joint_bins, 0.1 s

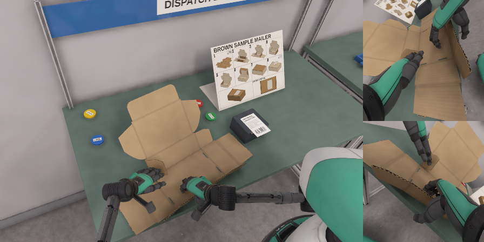R joints 23 17 -60 115 -8 -87 57, 385 31 894, 8 1 -100, 99 9 8, 72, tips 15 3 124, 21 90 125, 5 90 125, -12 91 122, -27 92 108. L joints 51 58 -63 99 88 -52 -33, 470 176 919, -1 0 -100, -45 89 0, 29, tips 55 -104 74, 27 -143 97, 5 -154 102, -17 -145 97, -39 -118 91. Torso joints 341. Base. Camera 53 371 1834, 53 -41 -74, -55 -83 7

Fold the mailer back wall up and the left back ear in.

128 127 129 129 128 125 128 193 128 128 128 128 129 128 128 128 128 128 128 128 128 128 128 127 131 130 127 134 126 118 78 128 128 128 128 128 128 128 129 129 128 128 128 128 128 128 128 128 128 128
